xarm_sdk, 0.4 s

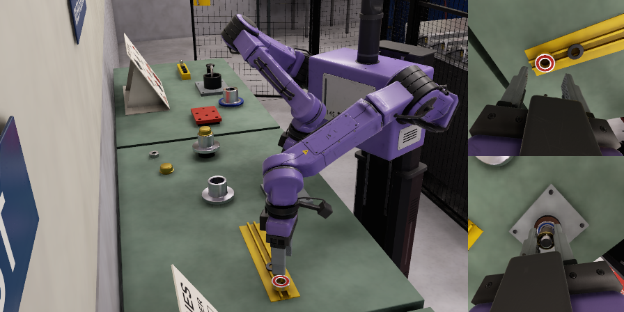R 344 -32 83, 15 -26 -95, -86 -51 0, 27. L 625 264 82, 0 0 -100, -81 -58 0, 58. Base. Camera 1215 911 766, -53 -73 -44, -80 60 -4
right.set_servo_cartesian([344.5, -31.8, 82.9, 179.8, -17.7, -59.4])
right.set_gripper_position(242)
left.set_servo_cartesian([625.0, 264.1, 82.4, -179.8, 0.1, -54.6])
left.set_gripper_position(522)
base.move(0.0, 0.0, 0.0)

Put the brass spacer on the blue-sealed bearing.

right.set_servo_cartesian([344.1, -29.7, 73.6, 179.9, -17.5, -59.4])
right.set_gripper_position(152)
left.set_servo_cartesian([625.0, 264.9, 82.1, -179.8, 0.1, -54.6])
